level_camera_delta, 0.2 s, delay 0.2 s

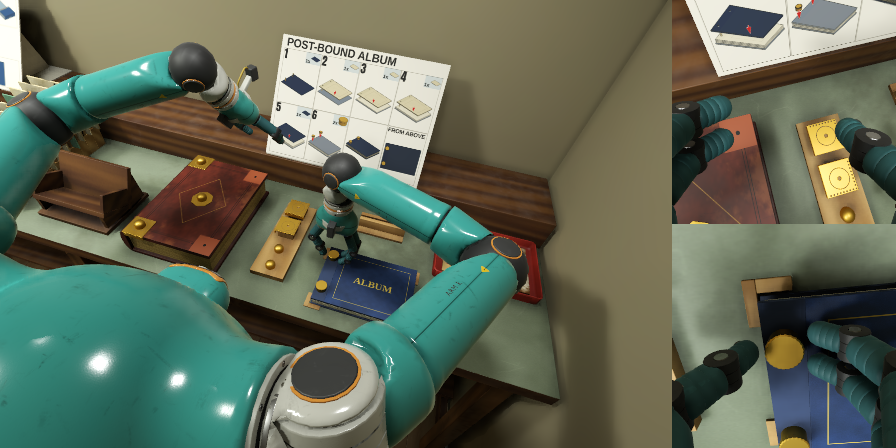R 41 635 514, 0 100 0, 95 0 -32, 31, tips 0 -25 146, 12 23 147, -12 23 147. L -127 433 684, 34 79 51, 83 0 -56, 66, tips 0 42 145, 12 -41 147, -12 -41 146. Base. Camera 676, 5 72 69, 100 -7 0

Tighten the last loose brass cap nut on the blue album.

R500490500500500500506t500497500i500504500m500504500 L500500500500500500501t500500500i500500500m500500500 B500500500
